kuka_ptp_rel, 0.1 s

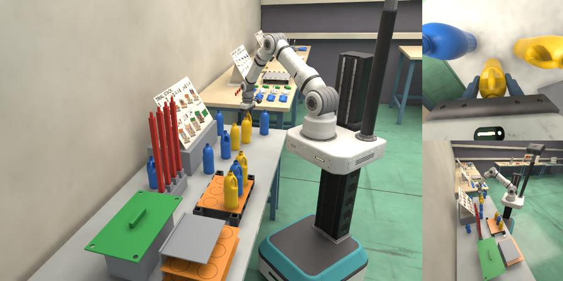R joints 95 54 90 0 36 -25, 12 -594 105, 0 0 -100, 94 34 0, 56. Torso joints 549. Base. Camera 1151 886 868, -45 -78 -43, -85 52 -5

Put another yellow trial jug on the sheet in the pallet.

GRIP(50.2)
